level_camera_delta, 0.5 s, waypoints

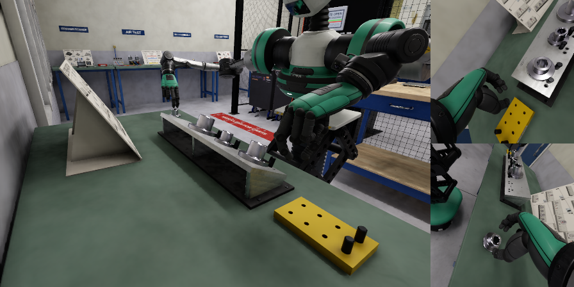R -192 243 1075, 1 100 0, 27 0 -96, 51, tips 15 14 124, 23 80 125, 7 80 125, -10 40 66, -21 39 60. L 156 175 384, -11 99 -5, 99 11 7, 20, tips 15 -30 124, 23 -64 125, 6 -65 125, -10 -40 66, -22 -39 60. Base. Camera 307, 1 38 92, 100 -1 0

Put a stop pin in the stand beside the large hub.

R500500500500500500499t500500500m500500500r500500500l500500500 L548528399504506489501t500501500i500499500m500501499r500500500l501501500 B500500500
